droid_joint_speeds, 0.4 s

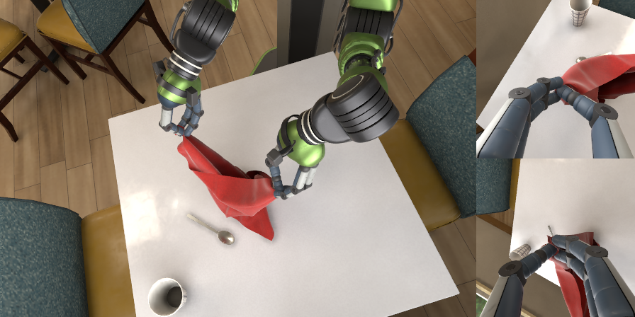R joints -30 32 93 -37 -78 -140, 681 17 261, 31 -3 -95, -91 28 -31, 0, tips 0 -7 145, 12 4 146, -12 4 146. L joints 12 34 92 44 -113 67, 708 270 265, 54 -1 -84, -31 -93 -19, 0, tips 0 10 143, 12 2 145, -12 1 145. Torso joints 607. Camera 886 342 879, -29 -27 -92, -48 87 -10

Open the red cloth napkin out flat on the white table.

[0.10, 0.12, 0.05, 0.04, 0.18, -0.23, 1.00, 0.000, 0.000, 0.000, 0.000, 0.000, 0.000, 0.000, 0.000, 0.000, -0.07, 0.03, 0.14, -0.60, 0.00, -1.31, 1.00, 0.000, 0.000, 0.000, 0.000, 0.000, 0.000, 0.000, 0.000, 0.000, 0.000]
